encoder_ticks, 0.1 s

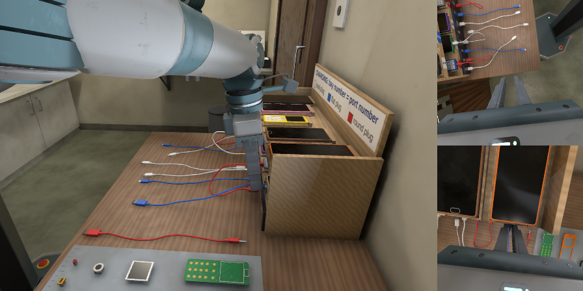R joints 88 41 -102 93 -102 73 -111, 687 -269 92, 16 -4 -99, -26 -97 0, 11. L joints 84 46 -79 100 97 -90 -51, 605 228 209, -5 -20 -98, -96 26 0, 24. Torso joints 752. Camera 524 -717 416, 16 88 -45, 98 -18 0
3047,2516,891,3104,890,2881,790,11,3005,2576,1155,3189,3146,1022,1463,24,752

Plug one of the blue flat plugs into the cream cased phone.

3045,2514,891,3095,889,2878,784,0,3005,2575,1154,3187,3146,1022,1463,24,752
